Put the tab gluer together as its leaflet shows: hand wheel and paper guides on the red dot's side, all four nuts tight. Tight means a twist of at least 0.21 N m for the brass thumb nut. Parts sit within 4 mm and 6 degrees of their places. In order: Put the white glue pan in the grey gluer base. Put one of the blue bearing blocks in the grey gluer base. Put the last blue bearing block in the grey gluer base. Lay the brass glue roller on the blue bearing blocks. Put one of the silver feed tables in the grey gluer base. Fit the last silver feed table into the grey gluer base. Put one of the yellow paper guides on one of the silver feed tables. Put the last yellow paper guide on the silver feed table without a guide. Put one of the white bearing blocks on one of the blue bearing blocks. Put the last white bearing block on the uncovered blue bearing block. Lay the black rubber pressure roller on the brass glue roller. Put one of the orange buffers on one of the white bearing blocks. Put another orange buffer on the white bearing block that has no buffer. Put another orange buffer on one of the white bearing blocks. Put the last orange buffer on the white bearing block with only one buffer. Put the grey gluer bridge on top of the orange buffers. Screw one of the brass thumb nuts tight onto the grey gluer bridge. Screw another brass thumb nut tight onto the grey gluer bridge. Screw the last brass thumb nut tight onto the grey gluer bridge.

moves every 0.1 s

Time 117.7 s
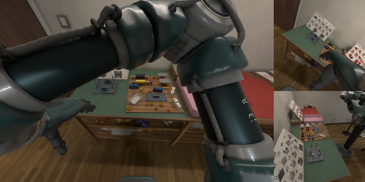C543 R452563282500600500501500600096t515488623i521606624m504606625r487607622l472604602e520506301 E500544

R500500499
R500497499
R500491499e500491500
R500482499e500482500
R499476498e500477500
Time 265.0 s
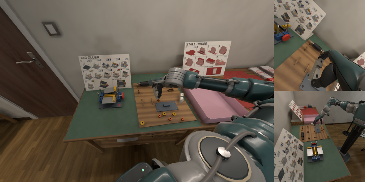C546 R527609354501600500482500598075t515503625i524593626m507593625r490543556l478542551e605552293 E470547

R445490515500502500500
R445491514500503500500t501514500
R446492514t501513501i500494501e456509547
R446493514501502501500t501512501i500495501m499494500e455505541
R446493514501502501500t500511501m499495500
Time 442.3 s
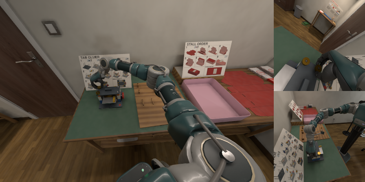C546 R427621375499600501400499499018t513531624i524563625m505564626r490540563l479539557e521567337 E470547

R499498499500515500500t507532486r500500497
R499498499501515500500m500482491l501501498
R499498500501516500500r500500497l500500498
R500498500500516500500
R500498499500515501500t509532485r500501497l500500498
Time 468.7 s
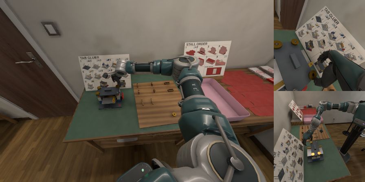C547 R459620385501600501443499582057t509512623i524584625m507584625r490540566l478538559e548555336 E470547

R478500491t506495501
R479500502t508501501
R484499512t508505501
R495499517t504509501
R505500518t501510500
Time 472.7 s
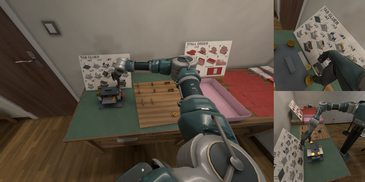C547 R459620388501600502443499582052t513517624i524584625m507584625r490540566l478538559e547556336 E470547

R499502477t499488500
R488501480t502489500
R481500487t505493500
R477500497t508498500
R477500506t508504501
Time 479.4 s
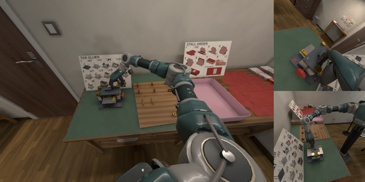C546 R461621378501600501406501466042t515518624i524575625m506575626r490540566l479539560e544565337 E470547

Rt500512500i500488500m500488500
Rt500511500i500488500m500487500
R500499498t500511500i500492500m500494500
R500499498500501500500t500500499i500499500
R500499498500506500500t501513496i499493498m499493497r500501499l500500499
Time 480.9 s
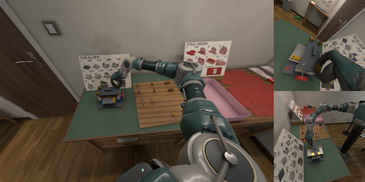C547 R461621378500600500402500518018t514530624i524563625m506562625r490540558l479540553e554561334 E470547

R499498498500514500500
R499498498501509500500r499501499l500501499
hold
hold
R499498498500500500500r500501499
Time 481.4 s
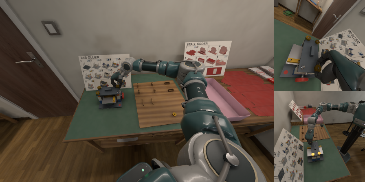C547 R461621378500600500405500531018t514530624i524563625m506562625r490541557l478542551e555560334 E470547

R499498498500501500500
R499498498500506500500
R499498498500511500500
R499498498500514500500e501494500
R499498497500514500500
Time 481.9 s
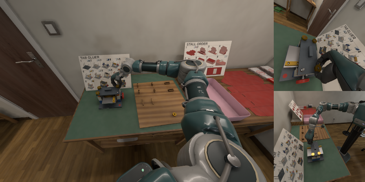C547 R461621378500600500411500546018t514530624i524563625m506562625r490542556l478542551e556559334 E470547

R499498497500514500500t507532486r500501499
R499498498500514500500
R499498497501514500500
R499498497501514500500
R499498497500515500500
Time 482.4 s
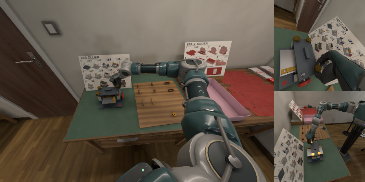C547 R461621378500600501424500565018t514530624i524563625m506562625r490543556l478542551e556557334 E470547

R499498497500515500500e494498502
R498498497500514500500
R498498497500513500500t508532486
R498498497500509500500
hold
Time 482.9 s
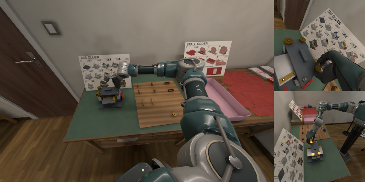C547 R461621378500600500441500581018t513530624i524563625m506562625r490543556l478542551e554557335 E470547

hold
R498498497500505500500
R498498497500511500500t509532486
R498498497500514500500
R498498497500514500500
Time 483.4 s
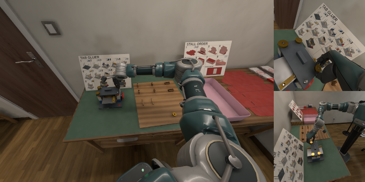C547 R461621378500600500454500589018t514530624i524563625m506562625r490543556l478542551e552557335 E470547

R498498497500514500500
R498498497500515500500e488497503
R498498497500515500500
R497498497500514500500t510532486i497482493
R497498498500514500500
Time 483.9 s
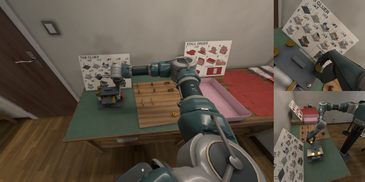C547 R461620378500600500478500598018t513530624i524563625m507562626r490543556l478542551e547557336 E470547

R497498498500515500500
R497498498500515500500
R497498497500514500500
R498498497500509500500
Rt512532487
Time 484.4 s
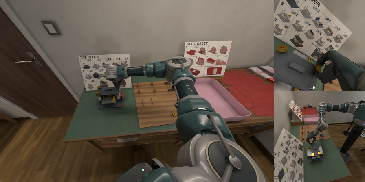C547 R461620378500600501498499600018t512530624i524563625m507563626r490543556l478542551e542558337 E470547

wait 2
Rt507517495i498491497m499491496
Rt499500500i500499500m500499500
Rt500499500i500501500m500501500
R498499498t501499500i500501500m500501500
Rt502498499i500502499m500501499
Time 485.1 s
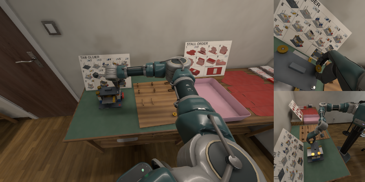C547 R461620378500600501499499600022t511528624i524565626m506566626r490543556l478542551e541558337 E470547

Ri500502499m500501499
Rt502492500i500508500m500507499r500499504l500499501
Rt502491501i500509501m500511499l500498505
Rm500509499r500498507l500499504
Rm500503500
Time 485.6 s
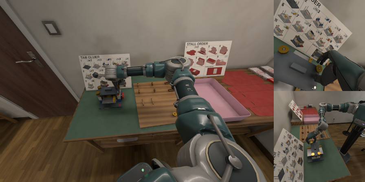C546 R461620378500600500499500600041t514519624i524574626m506577625r490541561l478540555e541558338 E470547

Rm500499500r500501503l500500502
Rr500500502
Rr500500502
R501499498l501500502
R501499499500489500500r500499501
R501499499500469500500r500499501e525496496
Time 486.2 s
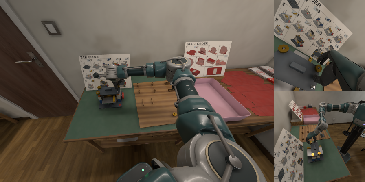C546 R461620378500600500493500600042t514518624i524575626m506576625r490541565l479540558e543558337 E470547

R501499499500456500500l500499501
R501498498500452500500
R500499499500454500500e520495495
R499498500501459501500
R499498499501462501500
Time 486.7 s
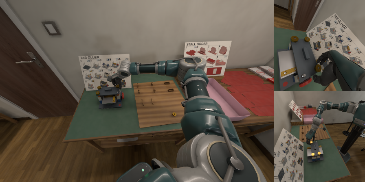C546 R461621378501600500429501570042t514518624i524575626m506576625r490540566l478539559e555555335 E470547

R499499499500464501500
R499499499500464500500
R499499499500464500500e491519501
R499500499500460500500
R501501498500456500500
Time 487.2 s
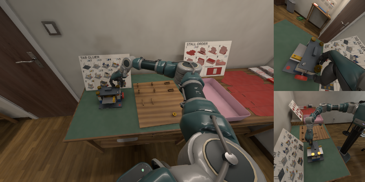C546 R461620378501600500401501511042t514518624i524575626m506576625r490540566l478539559e552562335 E470547

R499499498500466501500
R499499498500484501500
hold
hold
hold
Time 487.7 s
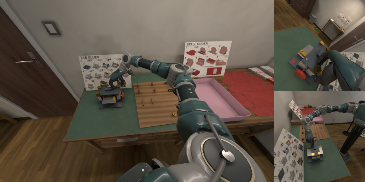C546 R461620378500600500404500473042t514518624i524575626m506576625r490540566l478539559e546565336 E470547

hold
R500499498t501501500i500497499
R501499498501501499500t501507500i500492499m500494500
Rt500512500i500487500m500489500
Rt500512500i500489500m500489500
Rt500511500i499495500m500488500
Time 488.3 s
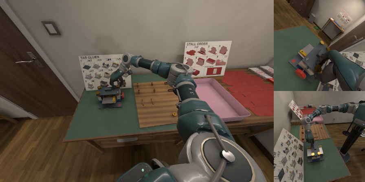C546 R461620378501600501404501474025t515526624i524565626m506568625r490540566l478539559e546565336 E470547

R500499499500501500500t501503499i499497499m500499499
R500499499500506500500t502514495i498492497m500495497r500501498l501501498
R500500499500512500500t502523491i498488496m499491495r500500497
R500499499500515501500t502522492r500500497l501501497
R500498499501515501500t504524491i498487495m499490495r500500497
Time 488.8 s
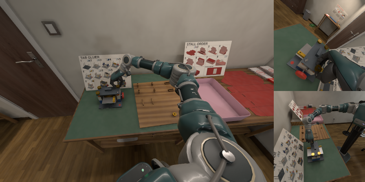C546 R461621378500600500401500487019t513530624i524563625m506565625r490540563l479540557e549564336 E470547

R499498499501515500500t506526489i497485494m500488494r500500497l500500498
R499498499500515500500t507529488i496483494m500486494r500500497l500500498
R499498500500515500500t509529487i496484494r500500497l500500498
R500498500500515500500r500500497l500501498
R500498500501516500500t511529487r500501497l500501498
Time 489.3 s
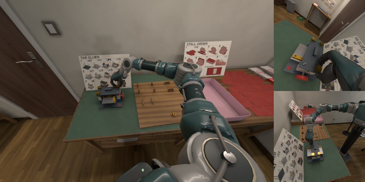C546 R461621378501600500401501514018t510531623i524562625m507565624r490540559l479540553e554562335 E470547

R500498500501516500500
R500498500500516500500t512529488l500501498
R500498500500515500500t513529488r499501499
R500498500501510500500
hold
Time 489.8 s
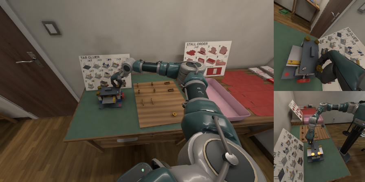C546 R461621377500600500407500537016t516531623i523560624m507565625r490541556l478542551e557560334 E470547

R501498502t506528488i498487495m499485493r500502499
hold
R501498502500502500500
R501498502500507500500
R501498502501512500500
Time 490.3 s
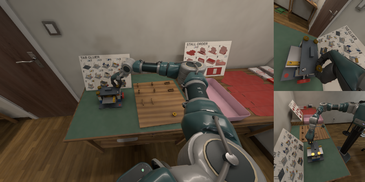C546 R461621377500600500410500543016t515531623i524560624m507566624r490543556l478542551e557560334 E470547

R501498502501514499500
R501498502500515500500e498495501
R502498503500515500500
R502498503501516500500
R502498503501516499500
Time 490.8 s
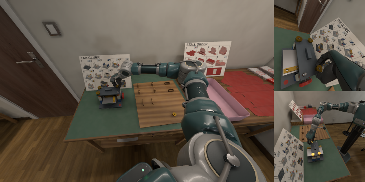C546 R461621378500600500422500562016t513531623i524559624m507566625r490543556l478542551e557559335 E470547

R503498503501516499500
R503498503501516499500t510528488i497489496m498483492
R503498503501516500500
R503498503500516500500
R504498503500515499500
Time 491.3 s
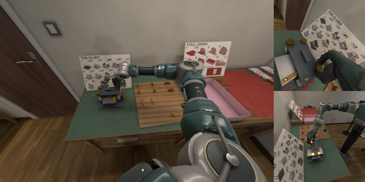C546 R461621377500600500442500582016t512531623i524559624m507567625r490543556l478542551e555560335 E470547

R504498503501510499500e495496502
R504498503501505499500e498496501
Rt512528488i498490496m498482492
hold
R505498503500503499500
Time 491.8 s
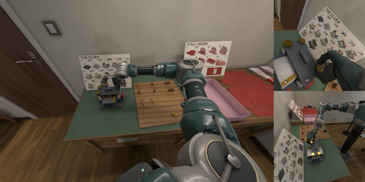C546 R461620377500600500446500584016t512532623i524559624m507567625r490543556l478542551e554558335 E470547

R504498503500506499500
R504498503501509499500t513528488
R504498502501510499500
R505498502500510499500
Rt507525489m498480491
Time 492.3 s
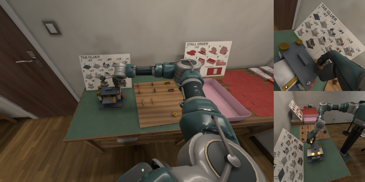C546 R461620377499600500455500589004t525543620i524556624m507566625r490543556l478542551e553559336 E470547

R507498502501504499500t494519491i497487495m498481493
Rt493511495
Ri498487495m499483493
R508499500500502498500t496511495i498487495
Rt494502500i499494497m499489495r500499502l500499501
Rt491483506i500508501m499502499r500498506l501498505
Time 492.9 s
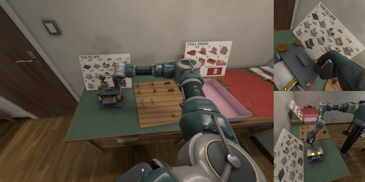C547 R461620377499600501458499591000t526550617i523557625m508564625r490543556l478542551e553559335 E470547

Rt489470507i501517501m500510500r500499506l500499505
Rt488467507i501516501m499511500r500498507l501498507
Rt486468504i500511500m499509500r500499505
Rt491482501m499503500r500499503
Rt499497500l500500501
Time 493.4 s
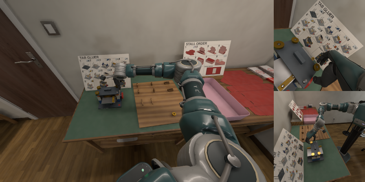C546 R462620378500600500459500591048t512512624i524575625m506576625r490540565l479539559e552559335 E470547

Rt502504500r500500501
R499499498t503506500
R499499498500497500500
R499499498500482500500
R500500498500465499500e515494496
